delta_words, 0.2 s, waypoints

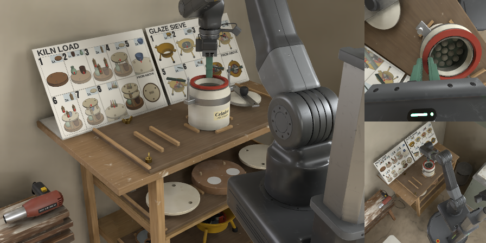R 84 485 1406, 0 100 0, -4 0 -100, 12. Base. Camera 1473, 0 43 90, 100 1 0

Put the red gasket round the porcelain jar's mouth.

R right 0 tipaway 0 open 12 B500500500
